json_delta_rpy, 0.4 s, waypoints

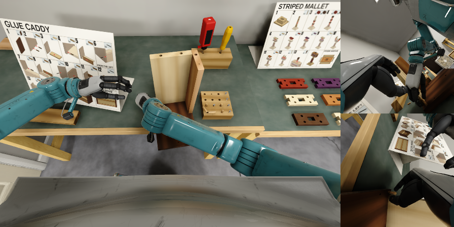R 455 68 842, 50 -32 -81, 59 81 4, 8, tips 15 30 124, 15 63 126, 7 43 74. L 428 158 949, 12 -82 -56, 1 57 -82, 44, tips 15 -18 125, 21 -76 126, 4 -76 126. Base. Head 0 62. Camera 125 0 1365, 47 0 -88, 0 -100 0

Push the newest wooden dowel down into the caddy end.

{"right": {"position": {"x": -16.2, "y": 5.3, "z": 22.5}, "thumb": {"thumb_x": -0.2, "thumb_y": -0.5, "thumb_z": 0.5}, "index": {"index_x": -0.1, "index_y": 0.5, "index_z": -0.7}, "middle": {"middle_x": 0.0, "middle_y": 0.1, "middle_z": 0.2}}, "left": {"position": {"x": 0.3, "y": 0.1, "z": -0.2}, "grip": 0.46, "thumb": {"thumb_x": -0.1, "thumb_y": 0.2, "thumb_z": 0.0}, "index": {"index_x": 0.0, "index_y": -0.1, "index_z": 0.0}, "middle": {"middle_x": 0.0, "middle_y": -0.1, "middle_z": 0.0}}, "base": {"forward": 0.0, "left": 0.2, "turn_left": 0.0}}
